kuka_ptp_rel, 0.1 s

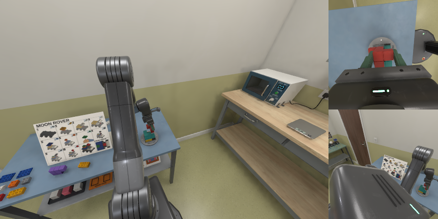R joints 17 42 95 -18 42 -85, 492 -241 149, -3 -20 -98, -99 14 0, 55. Torso joints 541. Base. Camera -91 -41 777, 70 -37 -60, -47 -89 0

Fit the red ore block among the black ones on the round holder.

PTP_REL {A1 0.01, A2 1.10, A3 0.22, A4 -0.50, A5 -1.25, A6 0.65}
GRIP(44.7)
